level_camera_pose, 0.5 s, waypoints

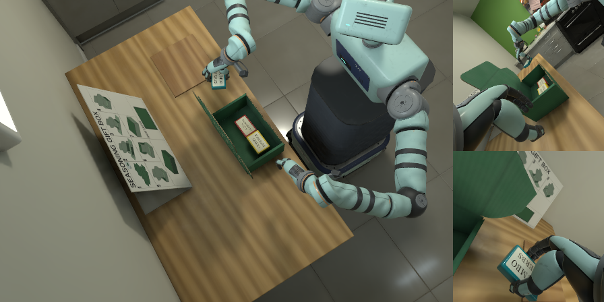R -135 1193 696, 0 100 0, -100 0 -4, 47, tips 13 7 105, 17 66 105, 3 67 105. L 95 1175 338, -15 98 14, 68 21 -70, 36, tips 13 -15 104, 18 -63 105, 3 -64 105. Base. Camera 2190, -8 94 33, 100 9 0
R466798424500600500400500496047t500500500i500500500m500500500 L524794334485598514568521430036t500500500i500500500m500500500 B500500500

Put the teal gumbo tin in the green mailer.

R488803389500600500415500448032t500522497i500486497m500492498 Lt500500499
